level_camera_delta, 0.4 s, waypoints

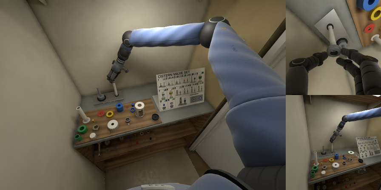R -247 524 725, -48 87 4, -36 -15 -92, 28, tips 0 -26 176, 15 29 178, -15 19 176. Camera 1544, 0 70 71, 100 0 0

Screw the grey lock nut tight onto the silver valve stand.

R500499498502500498485t500508498i500488497m500500500
